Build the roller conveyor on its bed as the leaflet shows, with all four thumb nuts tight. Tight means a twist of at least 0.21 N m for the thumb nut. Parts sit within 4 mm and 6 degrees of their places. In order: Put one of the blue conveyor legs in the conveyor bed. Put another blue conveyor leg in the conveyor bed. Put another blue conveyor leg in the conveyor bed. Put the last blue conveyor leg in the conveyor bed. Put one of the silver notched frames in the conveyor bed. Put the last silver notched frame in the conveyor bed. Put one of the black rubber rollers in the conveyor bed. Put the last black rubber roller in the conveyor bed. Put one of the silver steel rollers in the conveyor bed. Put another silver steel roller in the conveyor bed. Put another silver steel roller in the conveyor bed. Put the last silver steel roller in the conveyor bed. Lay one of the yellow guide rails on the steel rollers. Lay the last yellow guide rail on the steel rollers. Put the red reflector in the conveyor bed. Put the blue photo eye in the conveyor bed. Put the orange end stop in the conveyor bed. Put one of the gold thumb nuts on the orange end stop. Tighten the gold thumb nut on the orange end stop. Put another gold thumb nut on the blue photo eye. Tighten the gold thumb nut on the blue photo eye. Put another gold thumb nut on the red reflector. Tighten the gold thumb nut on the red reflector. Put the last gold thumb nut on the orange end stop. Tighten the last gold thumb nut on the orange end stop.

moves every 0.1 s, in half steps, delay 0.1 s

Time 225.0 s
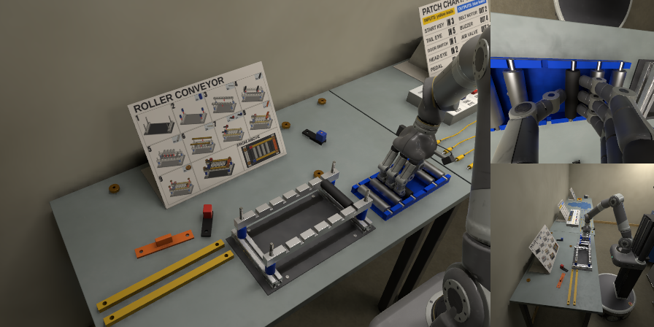C543 R607700448486598489417482447019t500477676i530520678m500520678r470520678e599570382

R500482500
R500470500
R499466502
R499476502
hold
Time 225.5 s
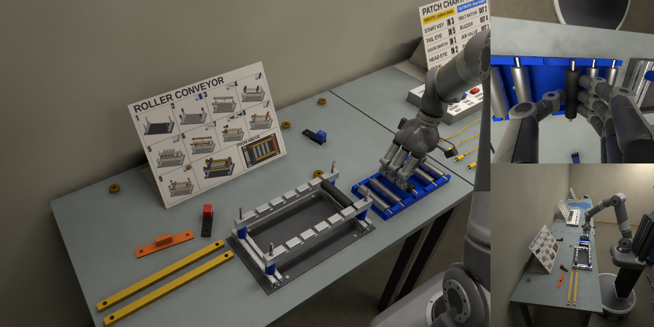C543 R607693448486598489417482447019t500477676i530520678m500520678r470520678e599568378

hold
hold
R500470500
R497440498
R477430490
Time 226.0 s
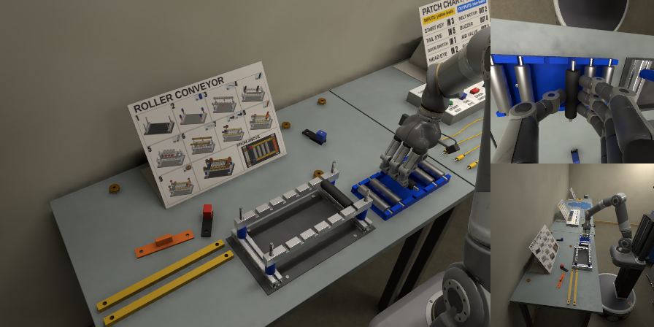C543 R607687448486598489417482447019t500477676i530520678m500520678r470520678e599566375

R455434483
R445434480
R442436480
R440452479501500498500
R440470476504500495500
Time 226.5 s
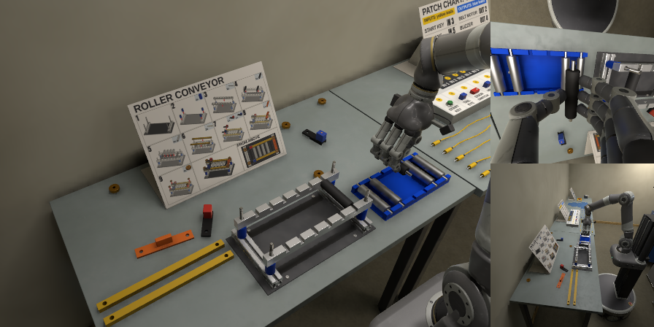C543 R592670443486599490417483447019t500477676i530520678m500520678r470520678e598561360

R441476472504500495500
R442476470504500495500
R441476472504500495500
R438478469504500495500
R434486464
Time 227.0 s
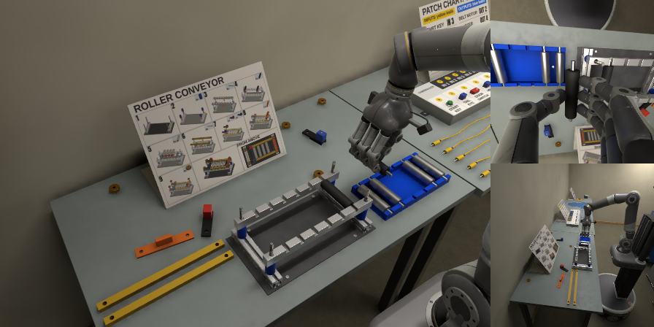C543 R576664435492599494416490446019t500477676i530520678m500520678r470520678e598559348

R431494456
R429500454
R427502453
R429502454
R428502456
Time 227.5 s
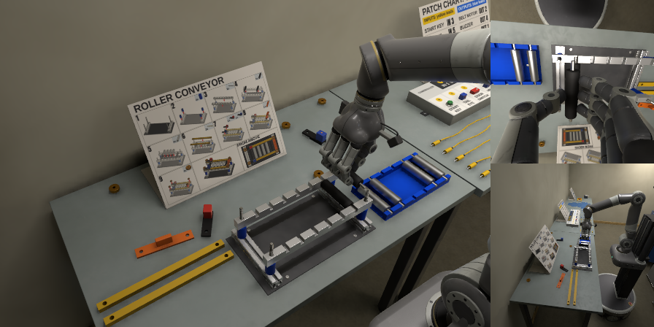C543 R556664422492600495416491446019t500478676i530520678m500520678r470520678e599558342

R426502455
R426500455
R426498455500500500500
R426496455
R426498455
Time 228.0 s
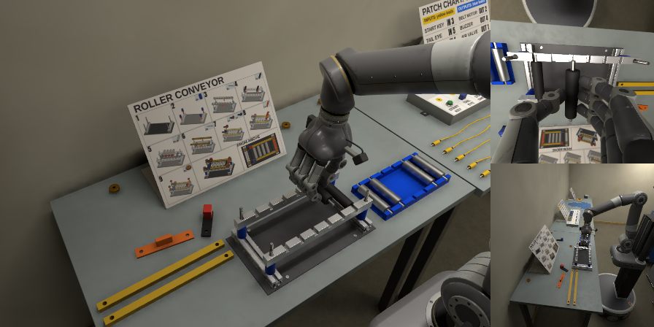C543 R535664409493600495416491446019t500478676i530520678m500520678r470520678e597558341

R426500455
R427502453
R432504454
R450510466
R470520477
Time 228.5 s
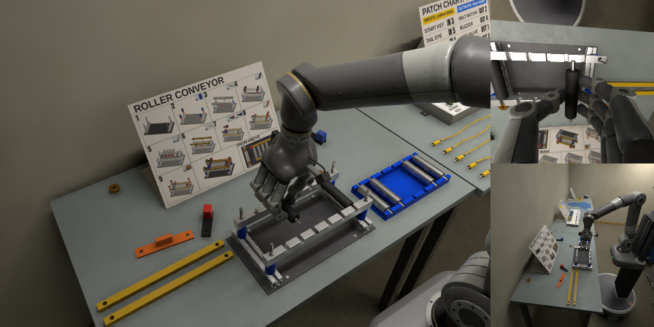C543 R517665397493600495416491446019t500478676i530520678m500520678r470520678e593559343

R479524481
R481524485
R489524491
R497526498
R500526500
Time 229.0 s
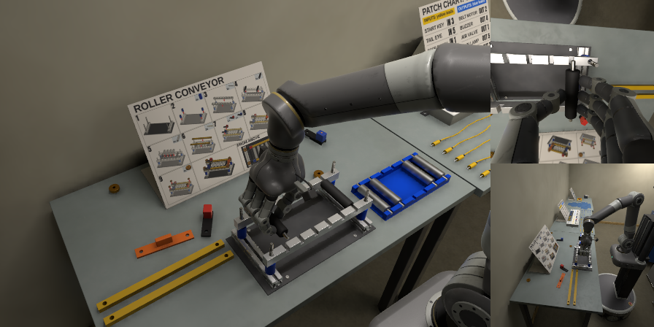C543 R513673394493600494416491446019t500478676i530520678m500520678r470520678e589559346

R501526498
R500516500
hold
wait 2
R503500500500502500500
hold
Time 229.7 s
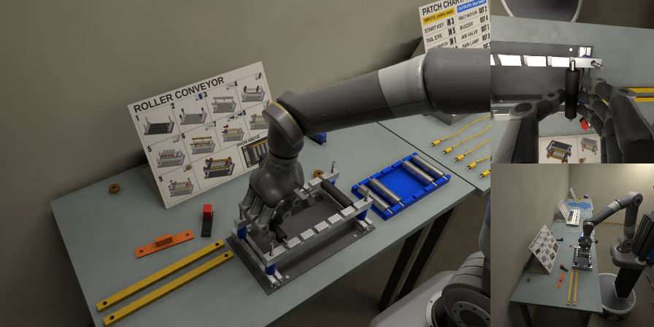C543 R513676394492600494416490446019t500478676i530520678m500520678r470520678e588559347

R502502501
R503504502500502500500
R503504500
R501504498
R500506500
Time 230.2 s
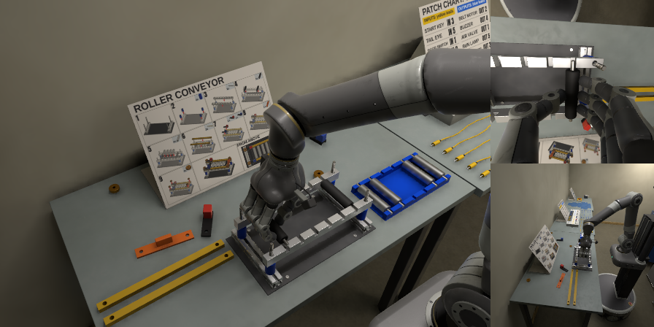C543 R513677394492600494415490448019t500478676i530520678m500520678r470520678e588560347

R499508502
R499506502
R500506500
R500506500
R500504500
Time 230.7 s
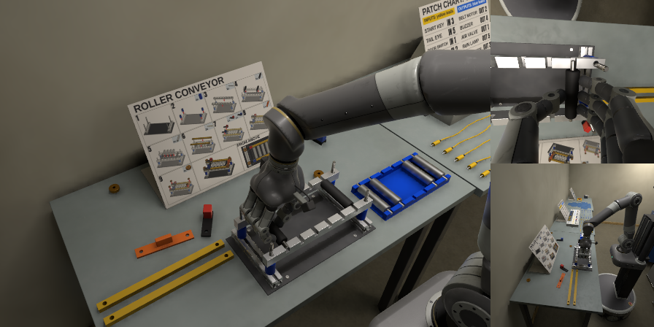C543 R513680394492600494415490448019t500478676i530520678m500520678r470520678e587560348

R502504501
R502506501
hold
hold
hold
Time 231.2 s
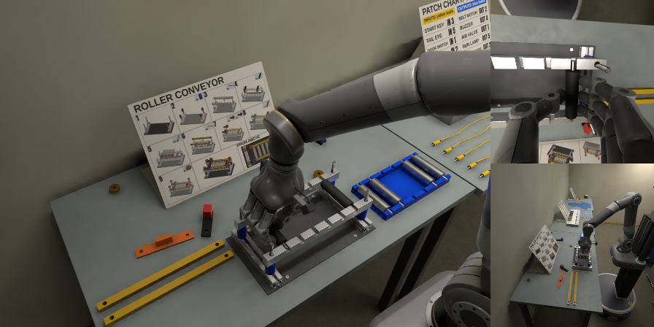C543 R513681394492600494415490448020t500477676i530520679m500521678r470521678e587560348

Rt500507498i500496499m500496499r500496499
Rt500499500i500499500m500499500r500499500
Rt500498500i500502500m500501500r500501500
R500500500t500497500i500503500m500503500r500503500
Rt500497500i500504500m500504500r500504500
Rt500497500i500505500m500505500
Rt500497500
Rr500501500
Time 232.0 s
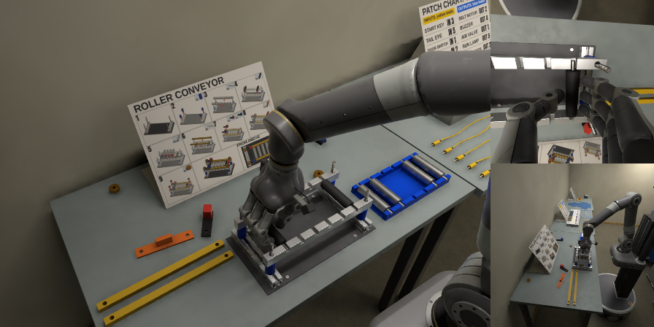C543 R513681394492600494415490448030t500473676i530526679m500526679r470525678e587560348

Rr500501500
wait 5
R500494500
R500482500
R501466498
R503450500
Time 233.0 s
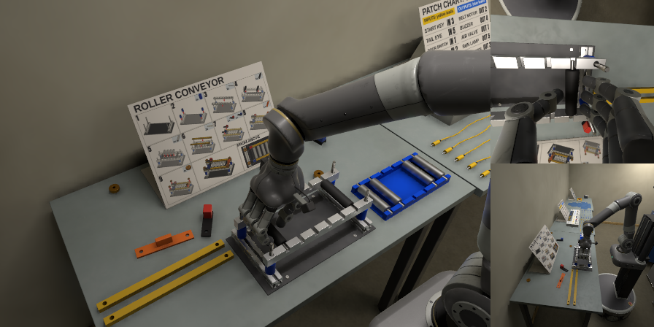C543 R513678394492600495415490448032t500472676i530526679m500527679r470526678e588559347

R503456500
R500478500
hold
hold
hold
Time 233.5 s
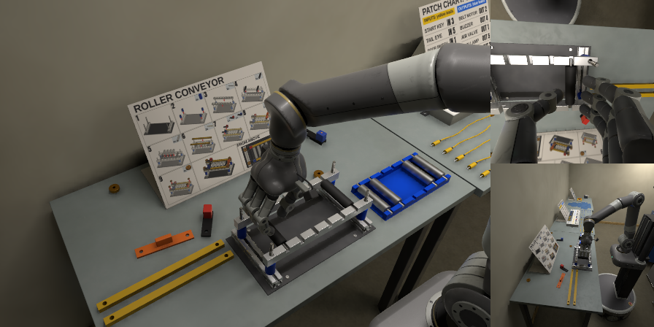C543 R513671394492600495415490448032t500472676i530526679m500527679r470526678e590559344

R524476519
R548456540t500501500i500498500m500499500r500499500
R569466549m500498500
R580490550
R587500551t500501500r500499500
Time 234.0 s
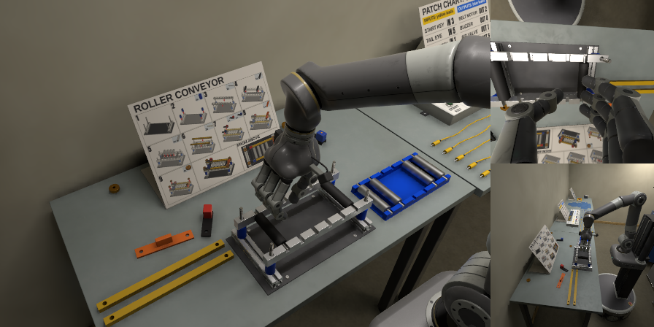C543 R525665403492600495415490448030t500472676i530525679m500525679r470525678e596558341

R592500552
R589500555
R586500555
R588500553
R589500552
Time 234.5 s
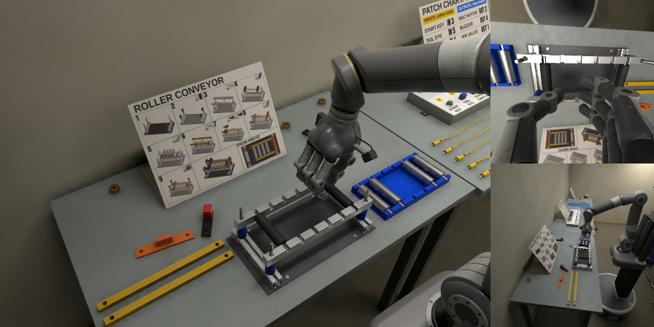C543 R549665417492599494415490448028t500473676i530525679m500525678r470525678e599558341

R588500553
R586504552
R582516544496498502500
R577526535495498506500
R574530532495498506500
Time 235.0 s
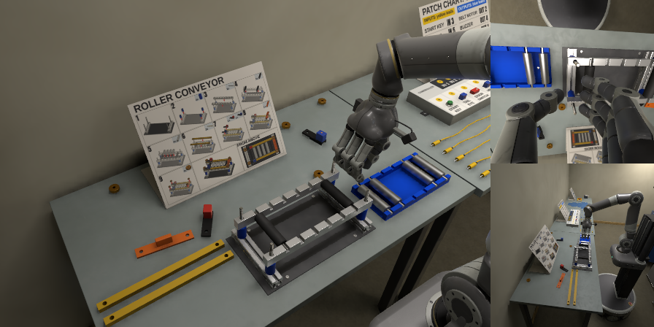C543 R573667431490599492416487447028t500473676i530525679m500525678r470525678e598559349

R575532531495498506500
R565542531496500505500
R555554530
R553560529
R551560525
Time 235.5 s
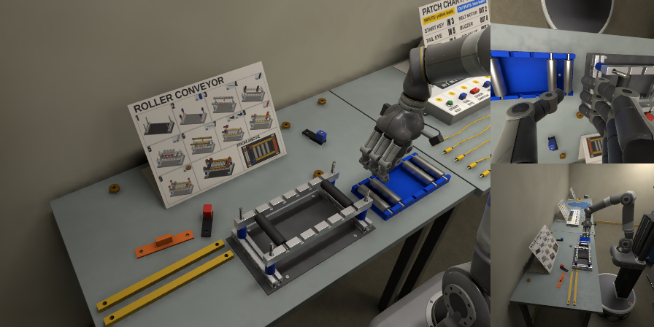C543 R591679439485598488417481447028t500473676i530524679m500525678r470525678e597562364

R535550514
R510538503
R500532497
R500530497
R500518500
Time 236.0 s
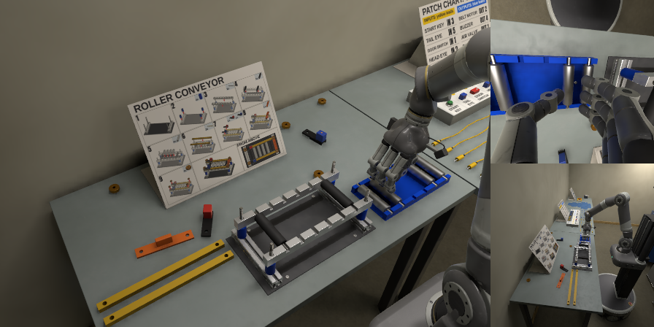C543 R597691442486598488417482447028t500473676i530524679m500525678r470525678e597565372

hold
hold
hold
R500510500
R498520499
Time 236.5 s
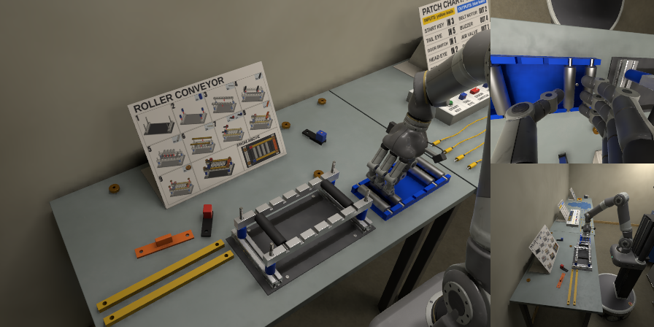C543 R597693442486598489417482447028t500473676i530524679m500525678r470525678e597565372

R500522500
R500518500e491506511
R498514499
R498512499
R500510500
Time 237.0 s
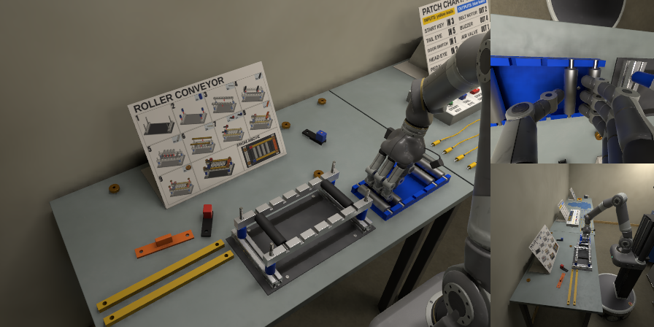C543 R597698442486598489417482447028t500473676i530524679m500525678r470525678e596567375

R500508500
R500508500
R500508500
Ri500501500m500501500
hold
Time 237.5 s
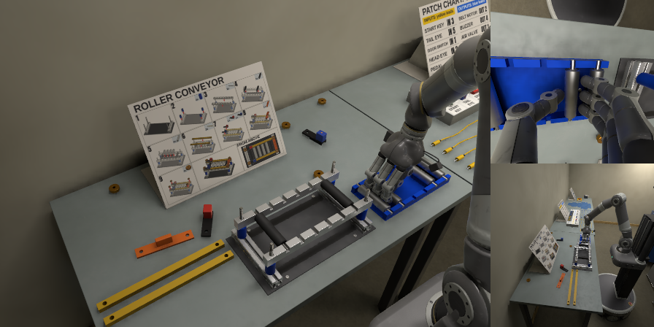C543 R597700442486598489417482447027t500473676i530523678m500523678r470524678e596567376

R498502499i500502500m500502500
hold
Ri500503500r500502500
hold
Rt500504500i500497500m500497500r500497500
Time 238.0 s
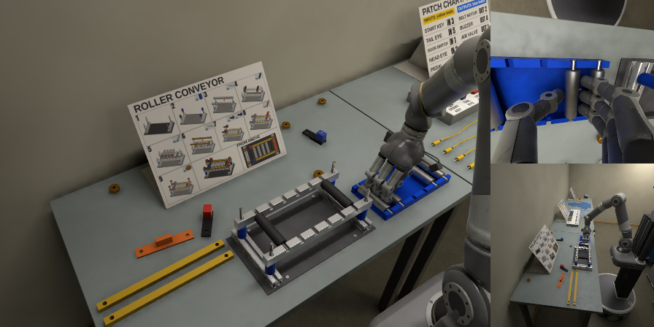C543 R597700442486598489417482447027t500473676i530523678m500524678r470524678e596567377

Rt500505500m500496500
Rt500505500i500496500r500496500
Rt500499500i500496501m500496501r500496501
Rt500502499i500501500m500501500r500501500
R500500500500498500500t500507498i500499499m500498499r500498499
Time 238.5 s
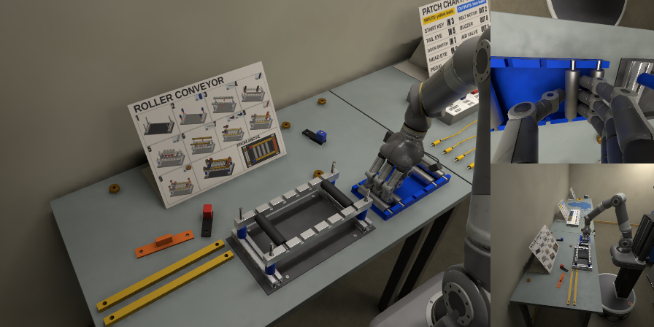C543 R597700442486598489417482447023t500475676i530520678m500520679r470521678e596567376

Rt500513496i500496498m500496498r500496498
Rt500516495i500493498m500493498r500493498
Ri500493498
Ri500493498m500492498r500493498
R498492499
R498484499
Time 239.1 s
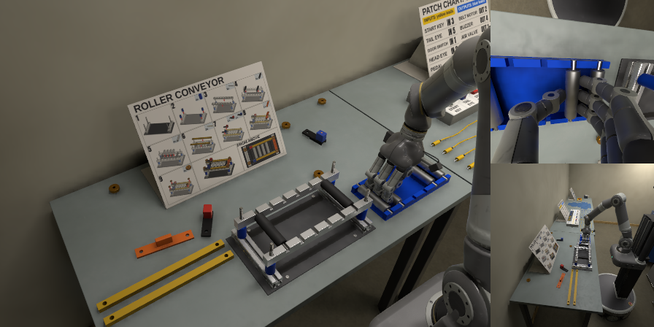C543 R597700442486598489418482446020t500477676i530520678m500520678r470520678e596567376

R498472499
R500468500
R502478501
R500492500
hold
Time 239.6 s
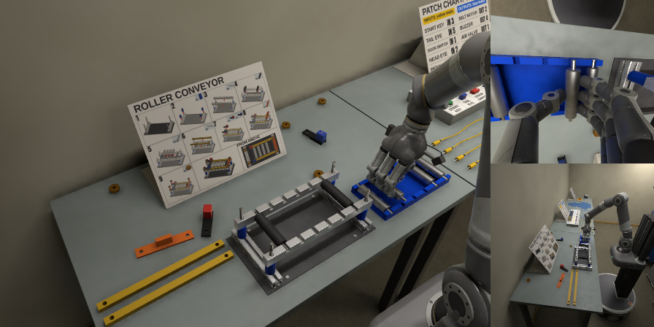C543 R597694442486598489418482446020t500477676i530520678m500520678r470520678e596566373

hold
R501472498
R497442498
R485430496
R472432496
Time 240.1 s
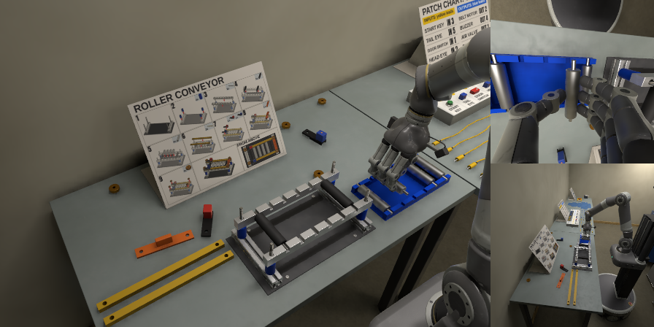C543 R596684441486598489418482446020t500477676i530520678m500520678r470520678e597563366

R467432497
R464432494499500502500
R453444489497500508500
R442460480492500514500
R437466476490500515500
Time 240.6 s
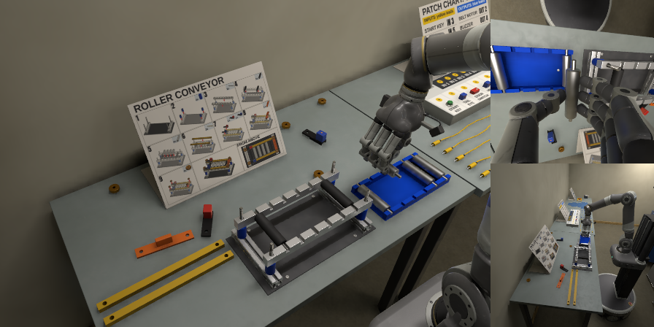C543 R583668438481597487419477447020t500477676i530520678m500520678r470520678e598561357

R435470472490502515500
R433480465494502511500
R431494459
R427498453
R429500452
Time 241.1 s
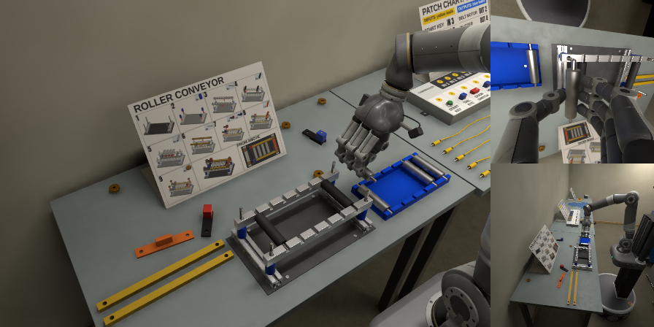C543 R564664428474595483420469449020t500477676i530520678m500520678r470520678e598559350

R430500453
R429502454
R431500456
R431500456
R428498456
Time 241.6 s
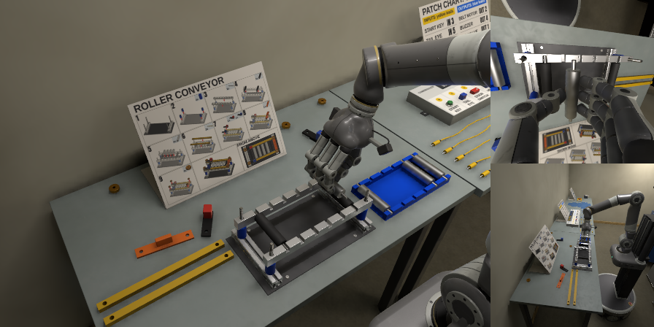C543 R544664415474595483420469449018t500479676i530520678m500520678r470520678e598558344

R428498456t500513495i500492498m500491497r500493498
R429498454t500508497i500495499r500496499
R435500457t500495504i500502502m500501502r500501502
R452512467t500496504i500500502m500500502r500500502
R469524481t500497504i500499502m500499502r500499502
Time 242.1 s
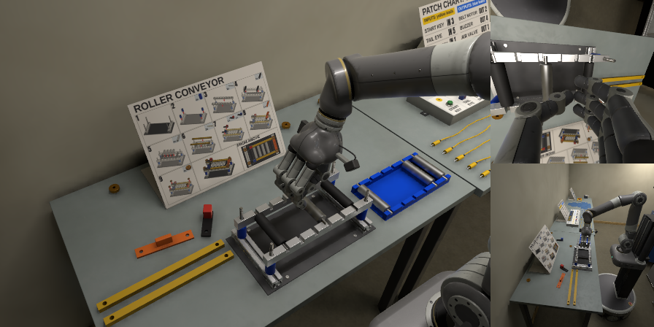C543 R527665403474595483420469449003t500488674i530514677m500513677r470514677e597558342

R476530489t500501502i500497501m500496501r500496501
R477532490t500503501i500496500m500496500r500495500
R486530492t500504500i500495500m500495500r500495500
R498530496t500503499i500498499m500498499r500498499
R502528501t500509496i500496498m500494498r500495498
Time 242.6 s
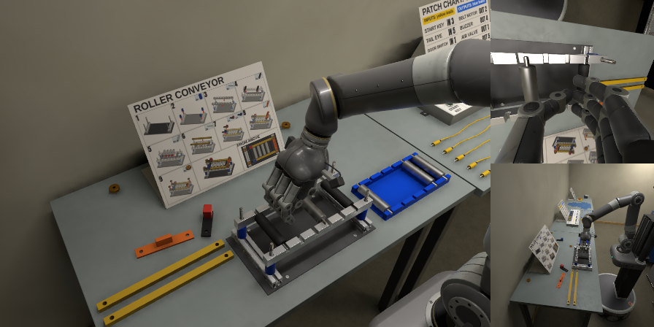C543 R522674401474595483420469449000t500489676i530509678m500510679r470509678e593559346

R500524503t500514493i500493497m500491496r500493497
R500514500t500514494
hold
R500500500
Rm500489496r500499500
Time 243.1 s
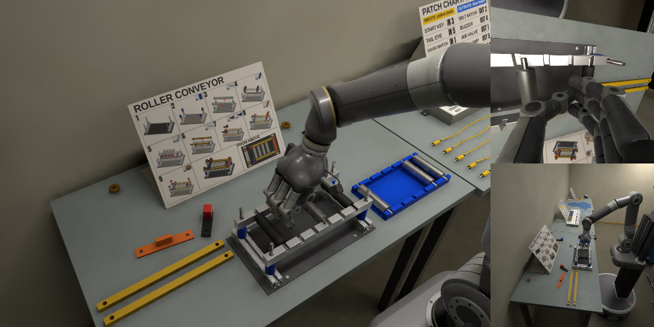C543 R522677401474595483420468449000t500494674i530502675m500511679r470502675e592559347

Ri500499500r500499500
hold
R502492501501500498500t500508496i500502501m500491497r500502501
R505476504503498492500t500495499i500512502m500501498r500512502
R506466502504498488500t500481501i500520502m500511499r500520502
R505464504505500487500t500479501i500520502m500511499r500520502
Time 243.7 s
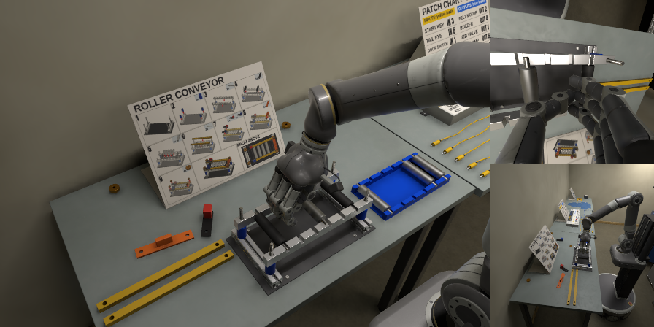C543 R523674402477596484420472448000t500491674i530508676m500512678r470508677e593559345

R511472509507500488500t500481501i500517501m500515500r500517501
R523486513507500488500t500489501m500510501
R532498517508500486500
R532500520508500486500
R534498519508500486500
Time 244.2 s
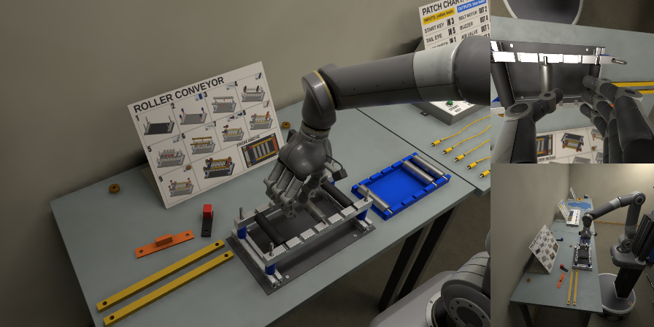C543 R529669405489599491417486446035t500470676i530528678m500528678r470528678e595559343

R534498519508500486500
R530504516506500489500
R523512516
R517512511
R509506505
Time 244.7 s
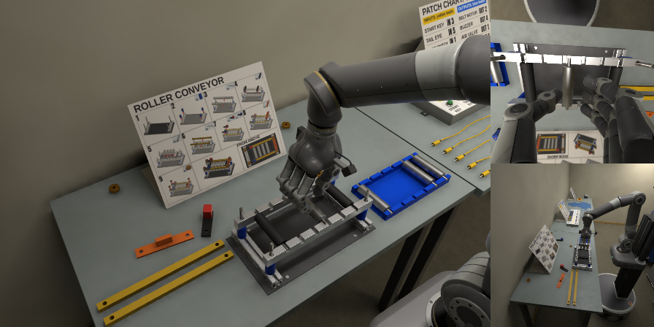C543 R537670410497600496416495446035t500470676i530528678m500528678r470528678e595559343

hold
hold
hold
R499514502
R498528503
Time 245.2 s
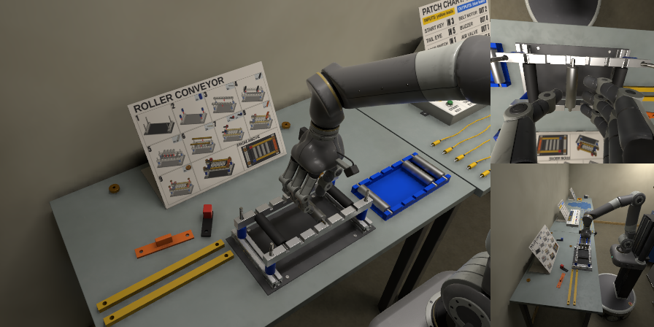C543 R537672410497600496416495446035t500470676i530528678m500528678r470528678e594559344

R498532503
R497530500
R498526499
R500522500
R500512500
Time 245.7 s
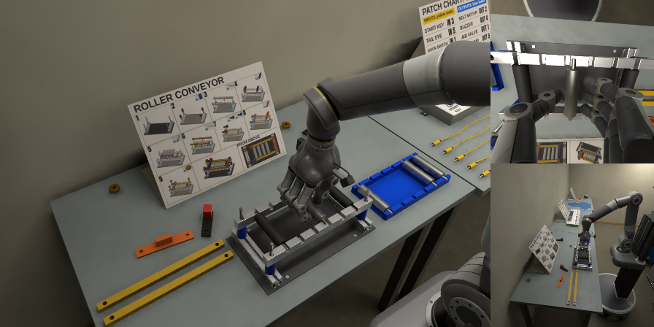C543 R537680411497600496416496446035t500470676i530528678m500528678r470528678e592559348

R500504500
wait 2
Rt500505500i500496500m500495500r500496500
Rm500494500r500495500
Rt500505500i500496500m500494500
Rt500505500i500496500m500494500r500495500
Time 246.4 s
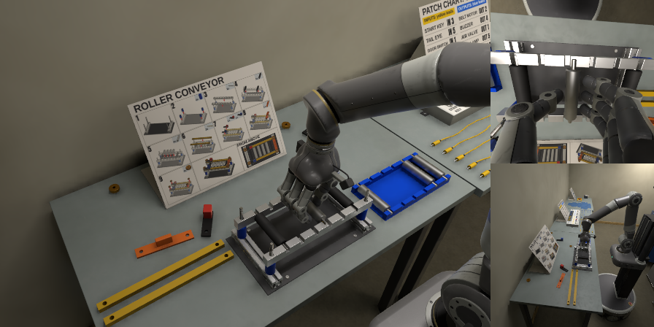C543 R537680411497600496416495446027t500474676i530525678m500524678r470525678e592559348

Rt500505500i500496500m500494500r500495500
Rt500501499i500496500m500498499r500495500
Rt500500499i500496500m500499499r500499500
Rt500505498i500499499m500496498r500498499
Rt500514496i500496499m500492498r500495498
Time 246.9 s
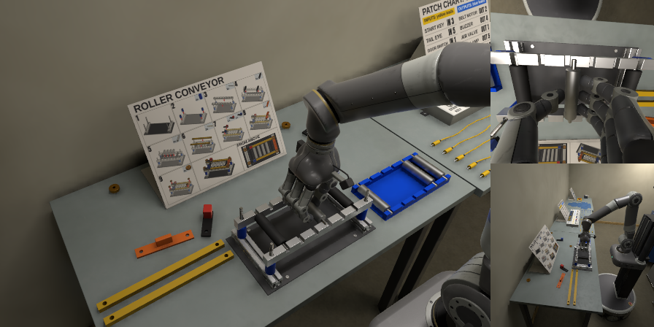C543 R537680411497600496416495446023t500474676i530521678m500521678r470521678e592559348

Rt500522492i500493497m500489497r500491497
Rt500523491i500490497m500487496r500489496
Rt500521491
R500496500
R500492500
